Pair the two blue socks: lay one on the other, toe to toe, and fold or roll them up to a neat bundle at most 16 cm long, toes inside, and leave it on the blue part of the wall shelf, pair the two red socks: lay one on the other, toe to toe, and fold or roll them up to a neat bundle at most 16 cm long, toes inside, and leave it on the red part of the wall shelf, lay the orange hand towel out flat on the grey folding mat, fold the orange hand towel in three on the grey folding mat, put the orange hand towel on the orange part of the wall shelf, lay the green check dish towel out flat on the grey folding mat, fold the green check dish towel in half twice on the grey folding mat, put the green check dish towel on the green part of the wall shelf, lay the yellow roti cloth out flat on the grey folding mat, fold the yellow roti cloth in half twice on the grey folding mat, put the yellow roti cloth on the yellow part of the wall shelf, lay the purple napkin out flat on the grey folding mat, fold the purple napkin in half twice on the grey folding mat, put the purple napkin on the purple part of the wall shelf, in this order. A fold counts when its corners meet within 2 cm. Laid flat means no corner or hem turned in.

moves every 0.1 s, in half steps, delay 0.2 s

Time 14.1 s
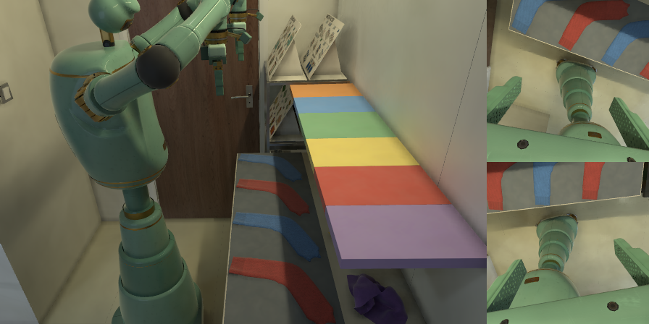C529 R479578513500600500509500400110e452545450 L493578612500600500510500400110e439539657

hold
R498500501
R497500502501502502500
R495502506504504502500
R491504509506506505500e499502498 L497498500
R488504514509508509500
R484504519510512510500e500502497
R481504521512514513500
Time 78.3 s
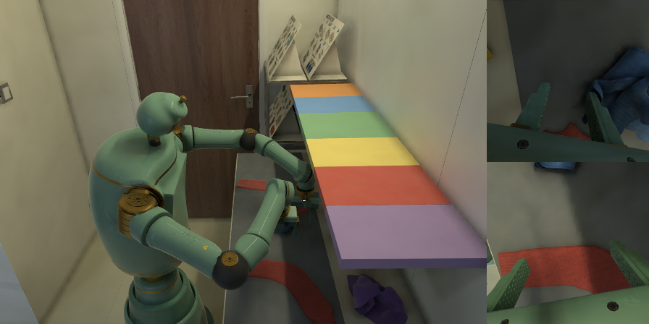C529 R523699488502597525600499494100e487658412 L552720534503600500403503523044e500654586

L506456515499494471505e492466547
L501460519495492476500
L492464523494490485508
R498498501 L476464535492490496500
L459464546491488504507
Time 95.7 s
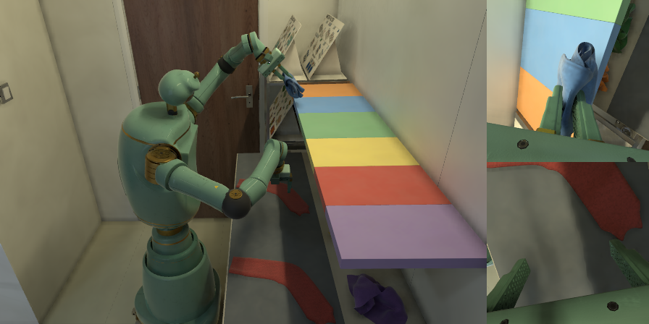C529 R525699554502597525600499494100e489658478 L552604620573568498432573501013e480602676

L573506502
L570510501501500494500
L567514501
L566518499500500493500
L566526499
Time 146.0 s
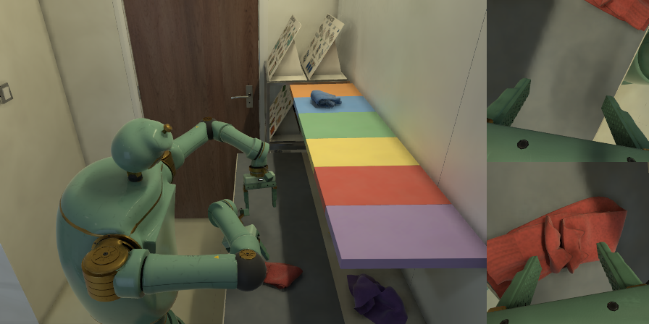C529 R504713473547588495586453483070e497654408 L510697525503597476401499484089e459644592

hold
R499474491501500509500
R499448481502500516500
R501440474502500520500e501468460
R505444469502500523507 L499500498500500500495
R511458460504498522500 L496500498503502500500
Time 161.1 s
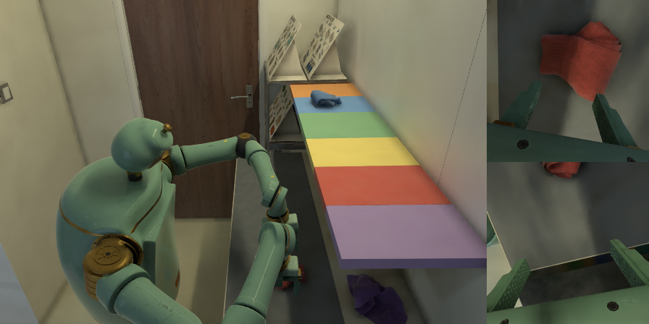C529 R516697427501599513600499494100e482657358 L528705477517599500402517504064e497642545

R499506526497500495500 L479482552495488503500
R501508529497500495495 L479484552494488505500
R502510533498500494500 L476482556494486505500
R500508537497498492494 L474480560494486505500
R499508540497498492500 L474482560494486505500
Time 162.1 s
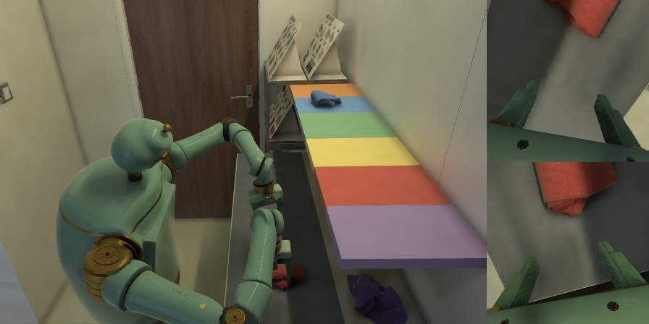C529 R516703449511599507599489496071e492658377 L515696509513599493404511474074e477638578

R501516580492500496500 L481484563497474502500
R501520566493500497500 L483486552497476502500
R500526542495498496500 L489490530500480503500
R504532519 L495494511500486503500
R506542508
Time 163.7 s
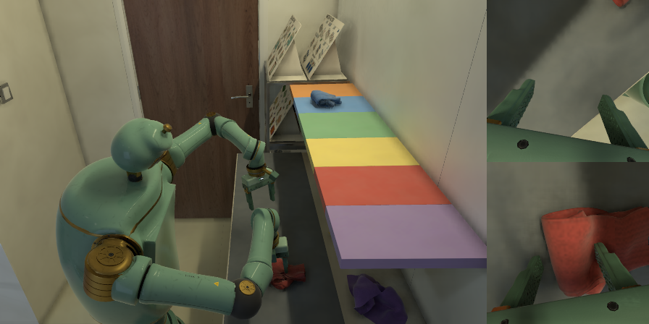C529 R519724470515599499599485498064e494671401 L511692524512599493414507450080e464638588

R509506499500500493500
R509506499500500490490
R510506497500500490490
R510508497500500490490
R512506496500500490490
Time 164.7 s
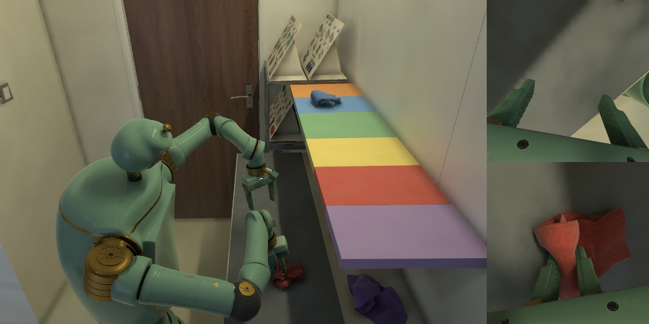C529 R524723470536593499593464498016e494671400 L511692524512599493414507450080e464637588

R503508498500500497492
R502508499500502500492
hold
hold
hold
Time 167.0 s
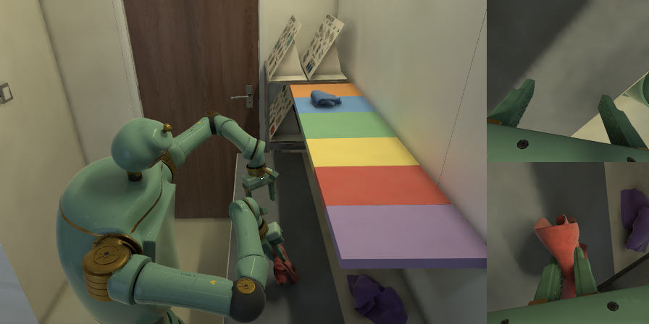C529 R522698457551586499586449498014e495655384 L511692524512599493414507450080e464637588

R499492491
hold
hold
R499500498500500497500
hold
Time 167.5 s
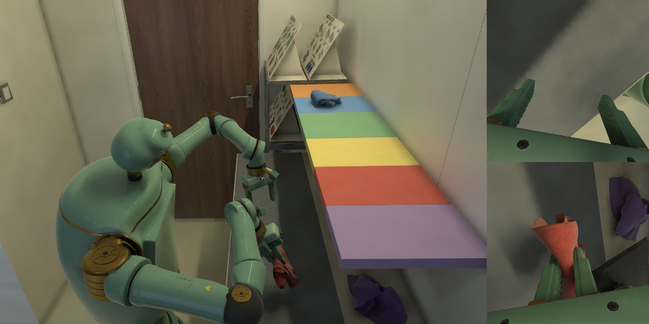C529 R522695452552585498585447498014e494653381 L511692524512599493414507450080e464637588

hold
hold
hold
hold
hold
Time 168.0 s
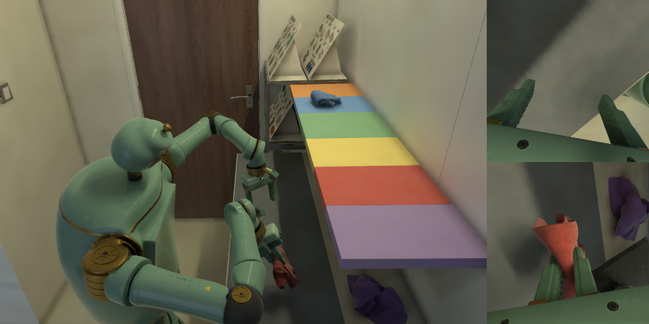C529 R522695452553585498585447498014e494653380 L511692524512599493414507450080e464637588

hold
B500502500
B501512500
B501525501
B501535501
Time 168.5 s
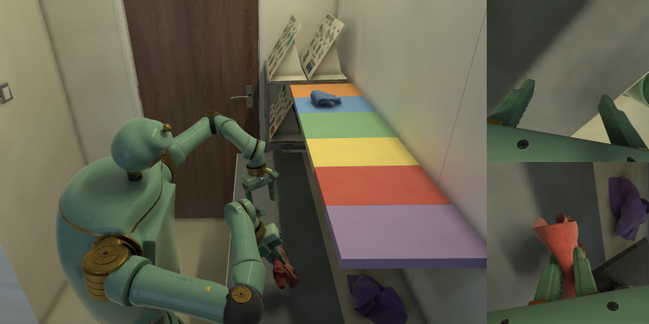C529 R522695452553585499585447498014e494653383 L511692525512599493414507450080e464637590

B502541501
B502542501
B502537501
B502528500
B501516500
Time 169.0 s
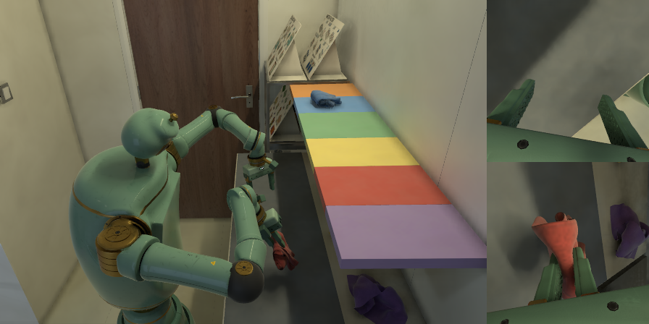C529 R523695475553585499585447499014e496653404 L512692548512599493414507450080e465637611

hold
hold
hold
hold
hold
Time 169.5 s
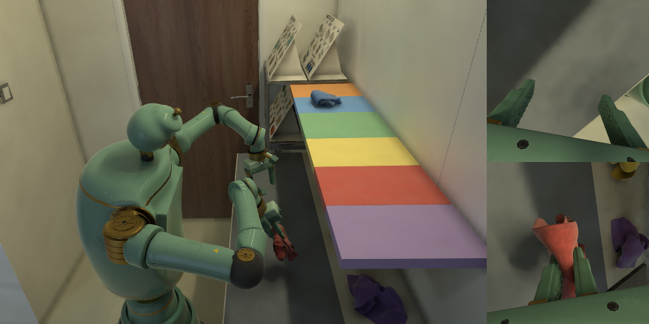C529 R524695479553585499585447498014e496653408 L513692552512599493414507450080e466637615

hold
R498494497
R495476489500500497500
R489454478
R485442472499500496500
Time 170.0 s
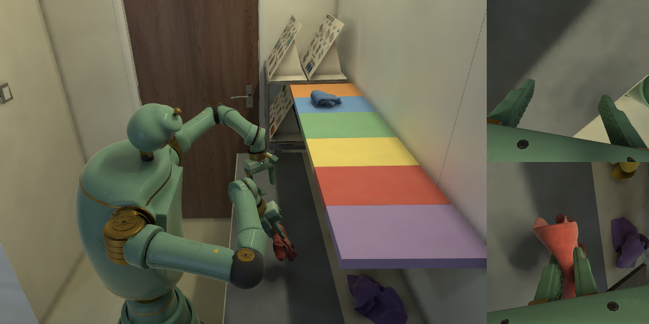C529 R523694479553585499585447498014e496651407 L513692552512599493414507450080e466637615

R483438470
R485434472499500496500
R490432473
R495428472499502496500e484454477
R497424472
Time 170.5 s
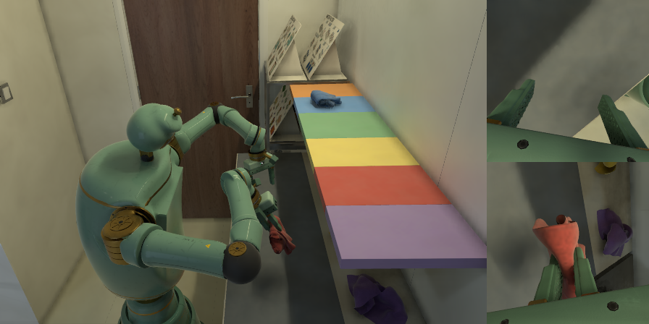C529 R520677471556583499583444499014e492637399 L513692552512599493414507450080e466637615

R501420477499500496500
R503416483500500493500
R503410483499500491500
R503402483499500491500e477450492
R503398483500500493500
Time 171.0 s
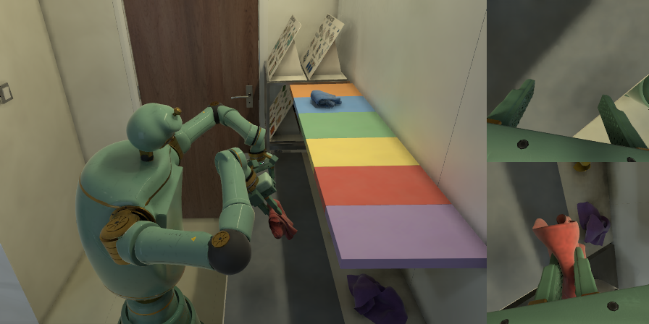C529 R520656465559581499581441498014e487623394 L513692552512599493414507450080e466637615

R503400483500500493500
R499402486500500490500
R499412488500502490500
R504420495500502490500e487468509
R513428501500500490500
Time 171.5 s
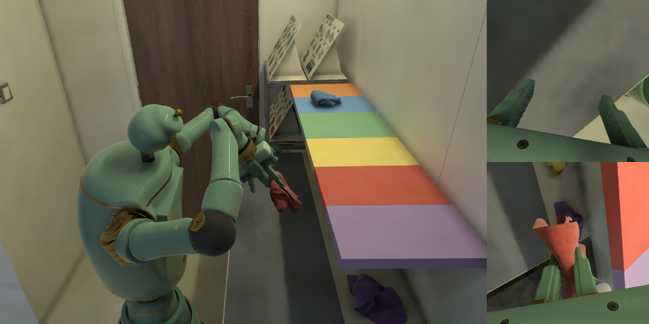C529 R520628460565576499576435498014e479610394 L513692552512599493414507450080e466637615

R534434500499500488500
R559440500499500488500
R582446505499500488500
R595454508499500488500
R596468507501500487500e542534551
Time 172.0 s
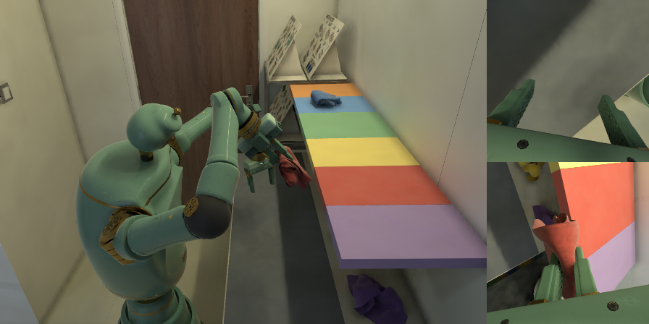C529 R533608460570571498571430499014e482607401 L513692552512599493414507450080e466637615

R588482503501500487500
R583492499
R578498498500500493500
R573504499500500493500
R572510497
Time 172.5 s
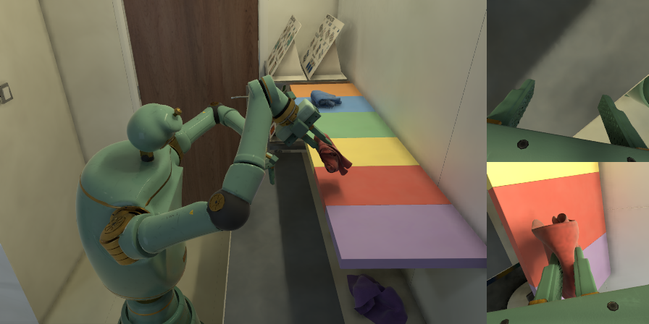C529 R555604461574567498567426498014e490614414 L513692552512599493414507450080e466637615

R568516498500500493500
R564520501
R564522503
R558524502501500494500
R536514502
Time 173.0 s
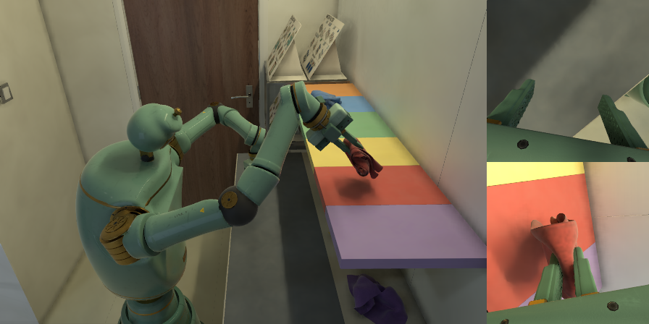C529 R576608461576566498566424499014e493618424 L513692552512599493414507450080e466637615

R512504499499500496500
hold
hold
hold
hold
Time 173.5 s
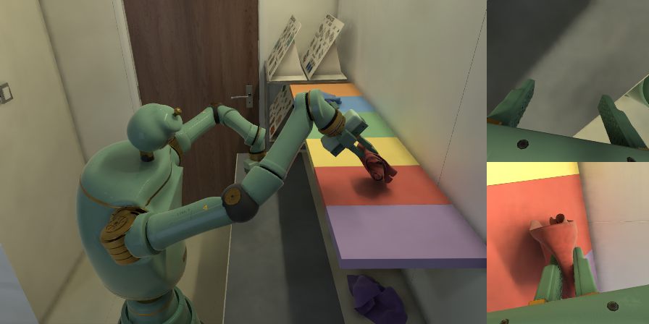C529 R581611461577564498564423499014e494619426 L513692552512599493414507450080e466637615

R501498502
R500498503
hold
hold
hold
hold
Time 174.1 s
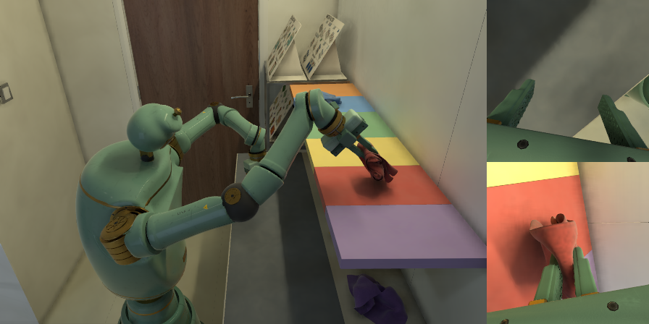C529 R581611461577564498564423499014e494619426 L513692552512599493414507450080e466637615

hold
R498514501500500500500
R497530502500500503500
R496538501501500504500
R493538500501500504500
R491536501501500504500
R491534501499500506500
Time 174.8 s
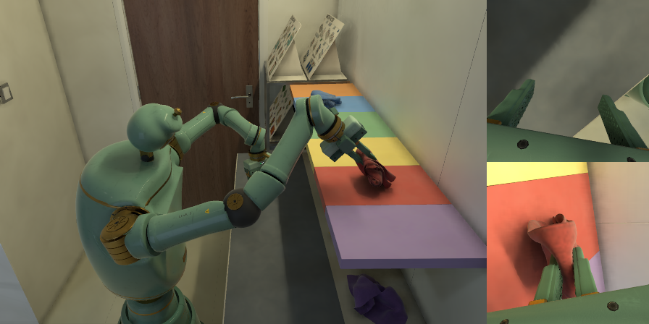C529 R580619462575567498567425498014e496624423 L513692552512599493414507450080e466637615

R490536500500500507500
R492532499
R494520499500500503500
hold
hold
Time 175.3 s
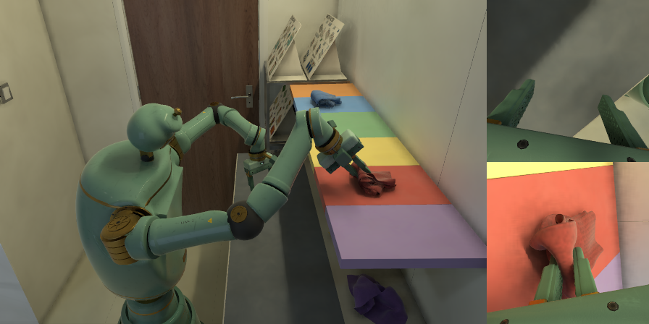C529 R578627462571570498570429498014e497629420 L513692552512599493414507450080e466637615

hold
R504492499501500502528
R506482498501500502540
R494480499500500500530
R478486501
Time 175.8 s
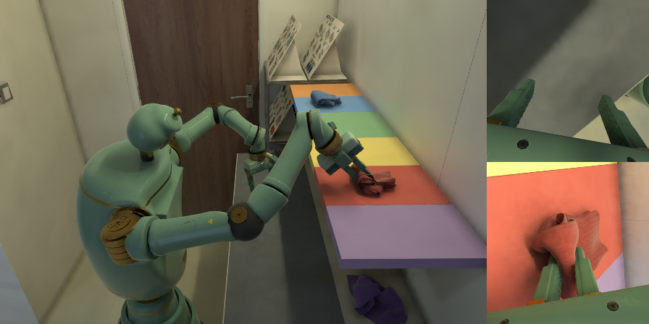C529 R579626462570571498571430498045e496627422 L513692552512599493414507450080e466637615

R466486497
R462490498
R461492501
R460492502
R460490502500500500500
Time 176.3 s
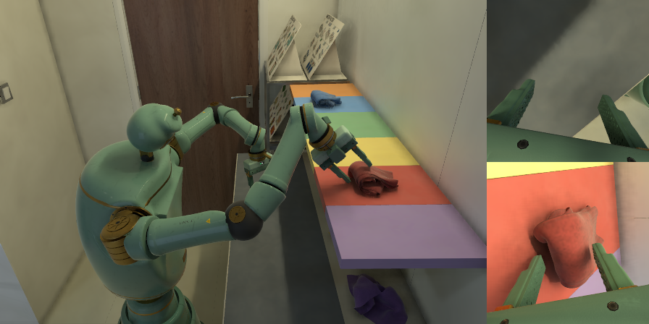C529 R572623462571571498571429498060e496627418 L513692552512599493414507450080e466637615

R464486501
R468482501
R471478501
R473478500
R474478499
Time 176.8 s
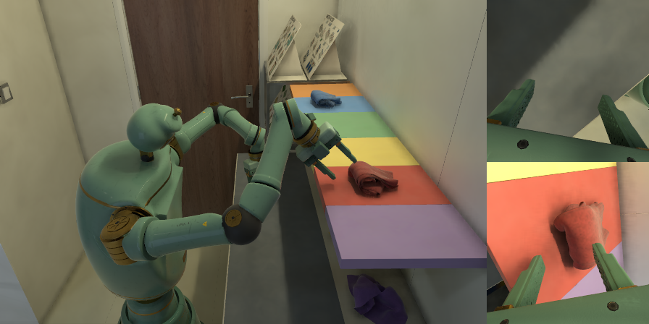C529 R561618462571570498570429498060e494624413 L513692552512599493414507450080e466637615

R478480501
R483482500
R490488500
hold
hold
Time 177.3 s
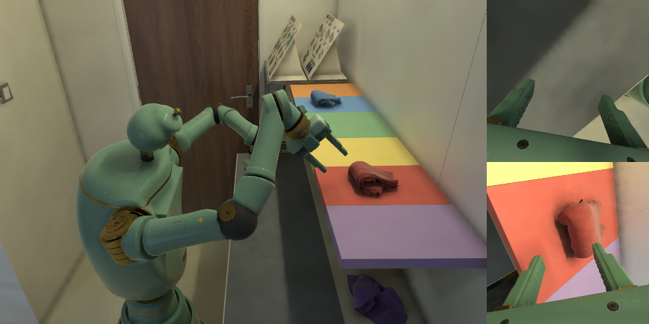C529 R556614462571570498570429498060e492620412 L513692552512599493414507450080e466637615

hold
R468502493504502502505 L507500500499492498507
R437504488506506505510 L516500498496482498516
R426504486506510505500 L519496496495478496500
R429506490507510507507 L520496498497476495509
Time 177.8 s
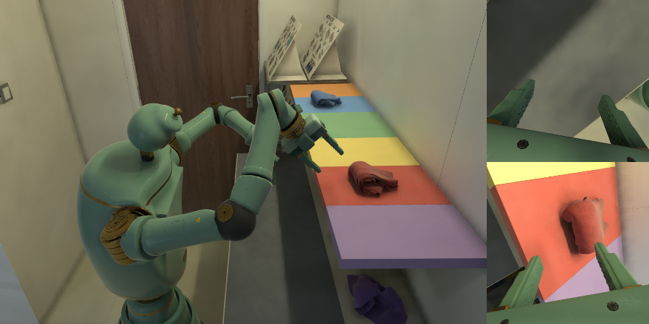C529 R550614461570572499572430495070e490618408 L515692552513599492417507444096e466637615

R431512493510510507500 L523498501495474496500
R435516492511510509500 L524500500495474496505
R447520494511512512500 L523500498495474496500
R456528497515514514500 L523500498497474495500
R461546501518516514500 L526502499495474494500
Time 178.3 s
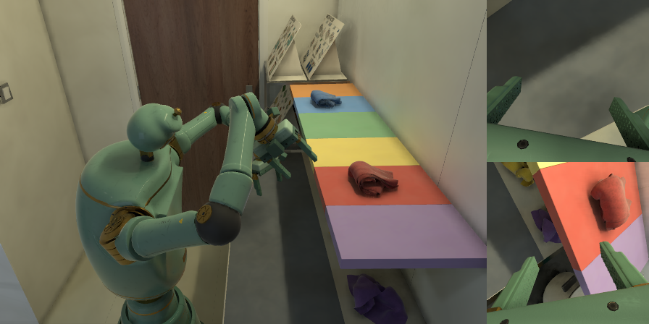C529 R531619459564577499575437479077e483611398 L522692551519598492436506424110e468636614

R467566502519518516500e499520478 L525504494494476492500
R472586505520520518500 L524506493495476494500
R475598510520518518500 L529508492495476494500
R481598514520518518500 L529506492494476492500
R487594517520518518510e517552490 L526504491494476492500
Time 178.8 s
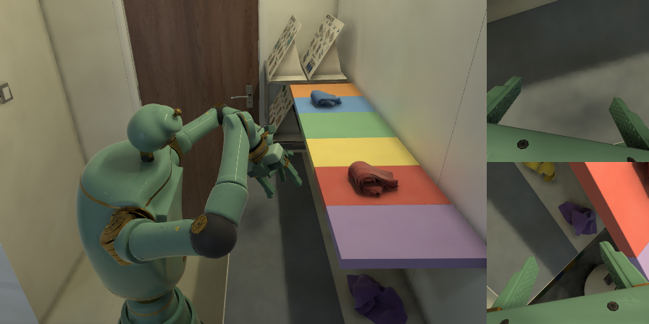C529 R524638460553584503577453458077e482617392 L529694550526596493454506411110e471637611

R492588520520520515500 L526502496495476494500
R495580523519522513506 L526502496495478496500
R499572530518520512500 L524504495495480496500
R502570538517520510506 L523506498497480495500
R508568541517520510500e524550522 L525504497497482495500
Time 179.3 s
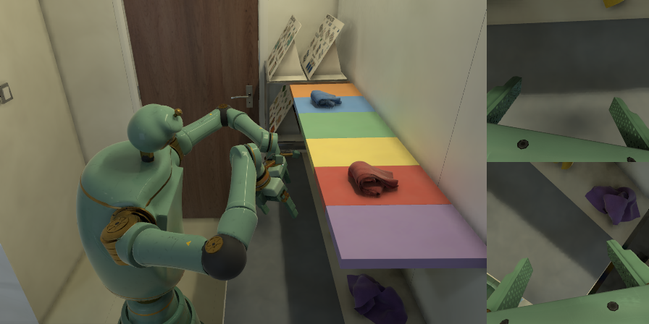C529 R522662467543590510572473435093e487630392 L536695548532595495475503403110e475637608

R513564545517518510506 L525504497497482495500
R517560547516516508500 L524504495498484497500
R518554549515516507505 L522502496498486497500
R519550548515516507500 L520502498497486495500
R520544542512514506500 L515504497498486497500
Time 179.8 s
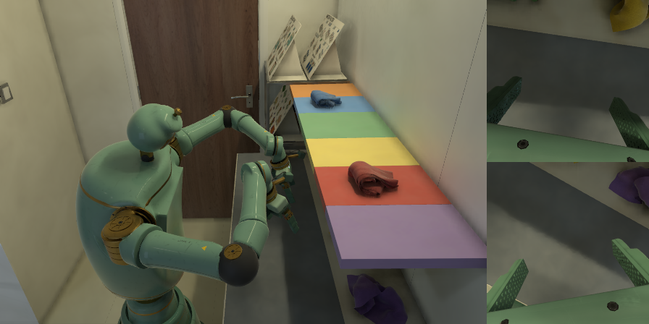C529 R526680479537592516560490421110e493642400 L543696547536593498492501400110e479637605

R513526525507508503500 L508502497499492498500
R503508508
hold
hold
R500498500
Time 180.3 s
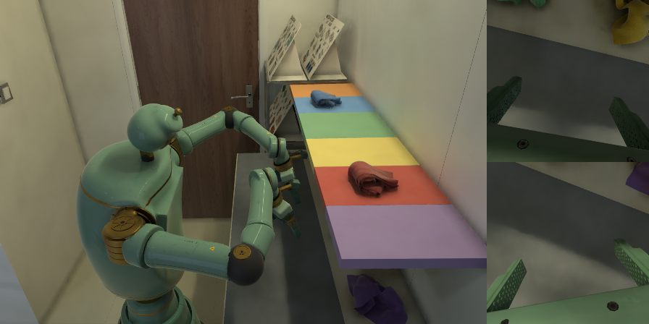C529 R528687485535592519555496416110e495647404 L545697547538593499498500400110e480637603

hold
B500502500
B500507500
B500513500
B500519501
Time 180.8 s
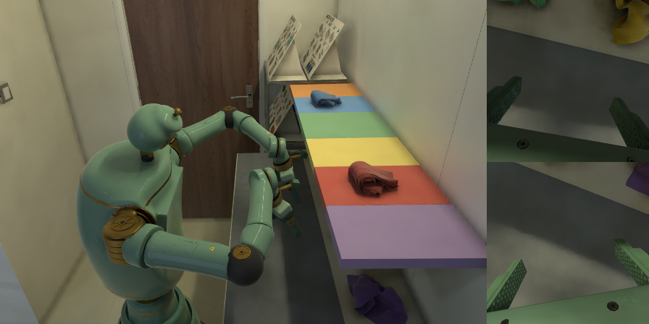C529 R529687486535591519555496417110e495647406 L545697548538593499498500400110e480637605

B500526501
B500532500
B500537500
B500543501
B500547501
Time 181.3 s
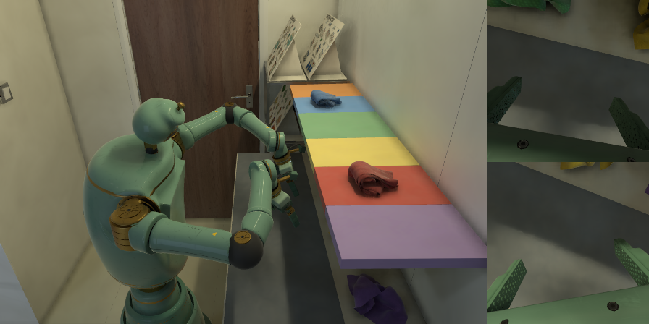C529 R529687502535592519555496417110e496647421 L545697564538593499498500400110e480637620

B500552501
B500554501
B501557500
B501559501
B500559501
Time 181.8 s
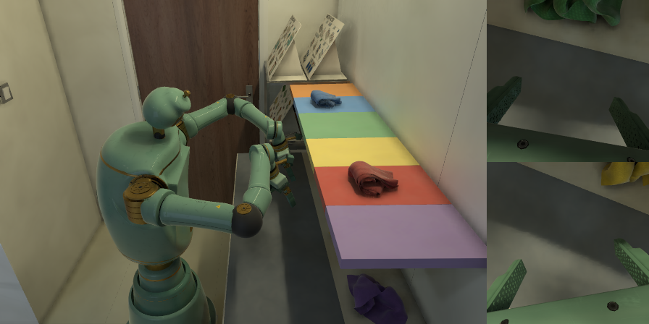C529 R530687535535592519555496417110e497647451 L546697597538593499499500400110e481637650

B500559501
B500558501
L500498500 B500556501
B500554501
B500552501
